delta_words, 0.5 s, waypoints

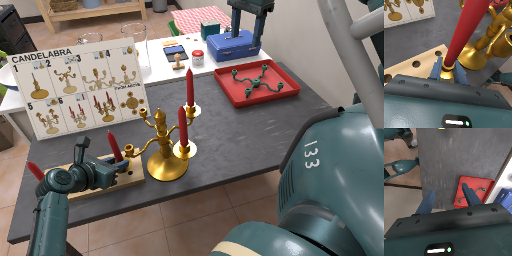R 135 282 620, 0 100 0, -60 0 80, 65. L -228 558 419, 37 57 73, 89 0 -45, 26. Base. Camera 635, -2 71 70, 100 3 0

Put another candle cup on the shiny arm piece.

R right 0 L left 16 up 44 away 3 tipaway 0 close 26
